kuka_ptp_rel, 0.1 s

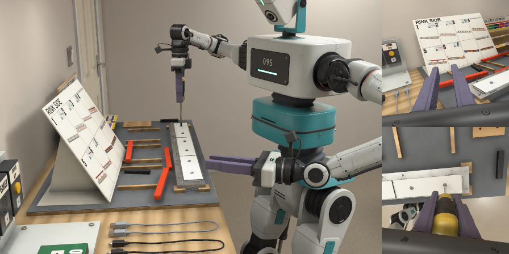R joints 91 101 -71 132 -77 105 67, 265 -410 153, 0 0 -100, -57 -82 0, 29. L joints 0 83 -36 119 -134 -27 16, 465 214 130, 69 -72 0, -72 -69 0, 24. Torso joints 399. Base. Camera 972 1128 531, -42 -86 -28, -90 44 -1

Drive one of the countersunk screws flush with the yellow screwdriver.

R: PTP_REL {A1 1.90, A2 0.10, A3 -1.68, A4 -0.06, A5 0.01, A6 0.28, A7 10.33}
R: GRIP(18.7)
L: PTP_REL {A1 -0.03, A2 0.03, A3 0.02, A4 0.03, A5 0.06, A6 -0.02, A7 -0.05}
